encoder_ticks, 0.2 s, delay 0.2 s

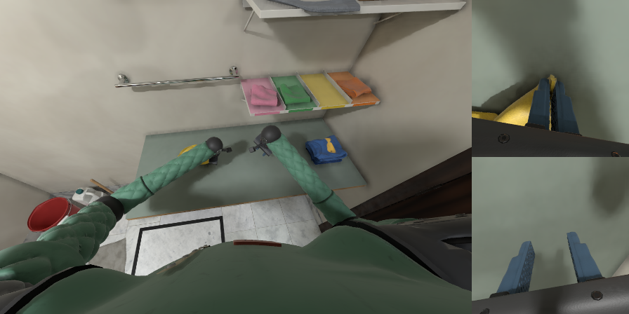R joints 8 28 -22 119 22 -97 87, 647 -235 894, 31 0 -95, 78 57 26, 40. L joints 35 26 -65 100 27 -91 141, 691 41 796, 25 10 -96, -96 18 -22, 4. Torso joints 854. Base. Head -9 54. Camera 134 -12 1603, 57 -9 -82, -15 -99 0
2143,2368,1797,3405,2294,940,3033,40,2446,2341,1314,3185,2350,1010,3651,4,854,0,0,2048,1950,2667

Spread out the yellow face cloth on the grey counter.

2142,2368,1797,3405,2294,940,3033,40,2428,2352,1311,3199,2315,1056,3661,4,854,0,0,2048,1949,2666
